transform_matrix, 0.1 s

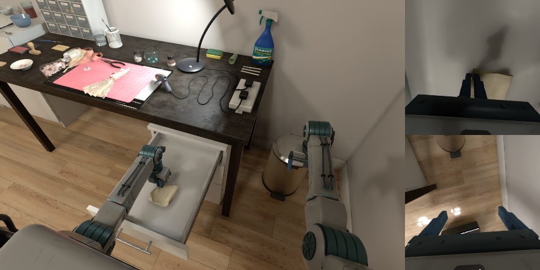R 713 -168 670, -1 -16 -99, -14 -98 16, 110. L 548 394 506, 0 -4 -100, 2 -100 4, 6. Head 21 46. Camera 130 30 1371, 65 25 -72, 36 -93 0
right matrix: 0.990 -0.139 -0.011 0.713 -0.139 -0.977 -0.159 -0.168 0.012 0.159 -0.987 0.670; gripper: 0.110
left matrix: 1.000 0.022 -0.004 0.548 0.022 -0.999 -0.038 0.394 -0.005 0.038 -0.999 0.506; gripper: 0.006
head: 0.367 0.804

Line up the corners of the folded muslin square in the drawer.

right matrix: 0.990 -0.139 -0.011 0.713 -0.139 -0.978 -0.159 -0.168 0.012 0.159 -0.987 0.670
left matrix: 1.000 0.023 -0.005 0.548 0.022 -0.999 -0.037 0.394 -0.006 0.037 -0.999 0.508; gripper: 0.008
